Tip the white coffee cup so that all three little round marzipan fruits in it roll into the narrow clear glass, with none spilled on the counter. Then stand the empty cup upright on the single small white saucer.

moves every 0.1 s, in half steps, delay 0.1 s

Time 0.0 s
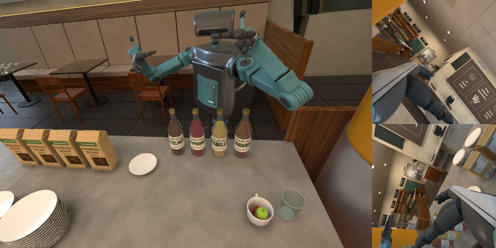C535 R447557467582483446457543421096t515488623i521606624m504606625e430609562 L526526390411485456455505589096t515512623i521394624m504394625e597586402

hold
L498502499499500498500
L491508490497498490500
L481520476494496479500
L471536460490494463500
L461556444484492448500
L455578431481492435500
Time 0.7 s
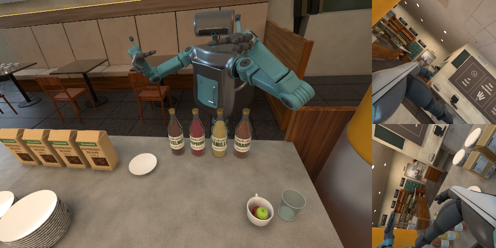C535 R447557467582483446457543421096t515488623i521606624m504606625e430609562 L522530385411497455455516588096t515512623i521394624m504394625e599586403

L456602419477494421500
L462624411474496408500
L475646405471498396500
L492664405469502388500
L514676410468510384500
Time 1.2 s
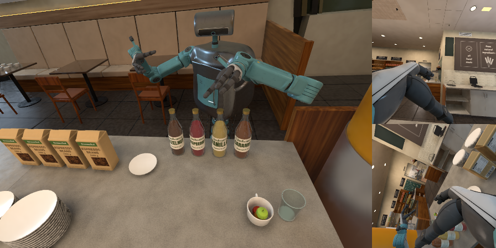C535 R447557467582483446457543421096t515488623i521606624m504606625e430609562 L513565360437553444488565575096t515512623i521394624m504394625e610581408

L536680418469516382500e524444519
L558674429471522381500e514444515
L574662441474528385500e501446510
L585642453478530394500e496450507
L585620463484530407500e491456504
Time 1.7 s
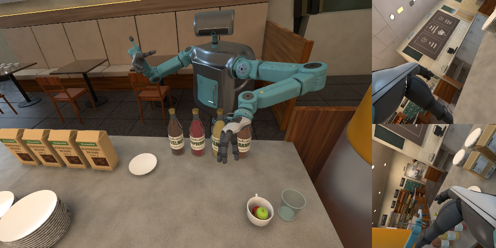C535 R447557467582483446457543421096t515488623i521606624m504606625e430609562 L526607342492573432563556554096t515512623i521394624m504394625e613570411

L580594473487528421500
L570572482491526436500
L553548488496520452500
L533528493499512471500
L514512498499504488500
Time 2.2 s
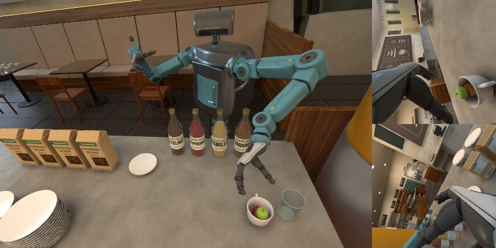C535 R447557467582483446457543421096t515488623i521606624m504606625e430609562 L547630335521560423595505530096t515512623i521394624m504394625e610562412

hold
hold
hold
L500508500
L499520498
L499540496
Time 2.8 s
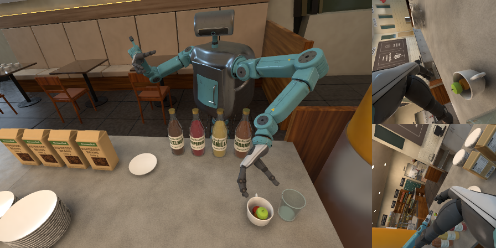C535 R447557467582483446457543421096t515488623i521606624m504606625e430609562 L548633335522558422596500528096t515512623i521394624m504394625e610563411

L497554495502500499500
L498560494
L500562494
L500560492
L502554491
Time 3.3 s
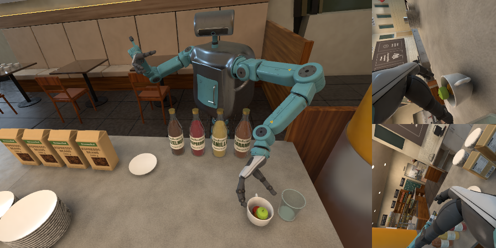C535 R447557467582483446457543421096t515488623i521606624m504606625e430609562 L548646333523559423596500528096t515512623i521394624m504394625e611575409

L503544489
L503534489
L502522491
L500512494
hold
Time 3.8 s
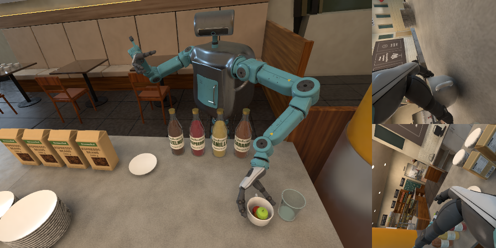C535 R447557467582483446457543421096t515488623i521606624m504606625e430609562 L549657331523559423596500528096t515512623i521394624m504394625e611588409

L500502500
hold
hold
Lt500498501i500502501m500503500
Lt500492501i500508501m500508500
Lt500489501i500511501m500512500
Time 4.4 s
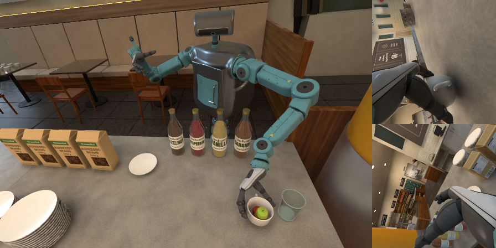C535 R447557467582483446457543421096t515488623i521606624m504606625e430609562 L549657330523559423596500528096t515509624i521398625m504397625e611589409

Lt500487500i500512500m500512500
Lt500488500i500511500m500512500
Lt500498500i500499500m500499500
Lt500486501i500507501m500502500
Lt501469499i499518501m500508500
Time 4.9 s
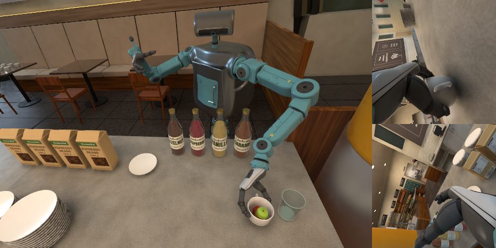C535 R447557467582483446457543421096t515488623i521606624m504606625e430609562 L549657330523559423596500528077t516499624i521407625m504407625e611589409

L500498500t502459495i499527499m500514499
L498492501
L499484502t502460493i499529497m500516498
L499470511
L501460520
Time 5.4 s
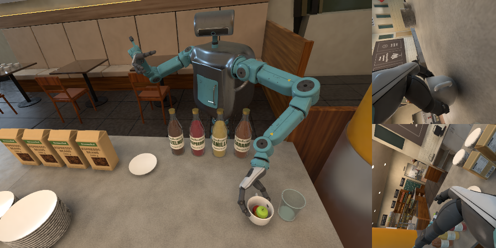C535 R447558467582483446457543421096t515488623i521606624m504606625e430609562 L549655331523559423596500528072t516496625i521409626m504408626e611587409

L508454537500506500500
L520454553500510500500t501459493i499525498m501516498
L535462561500514500500
L544474565500516500500
L551484559500516500500
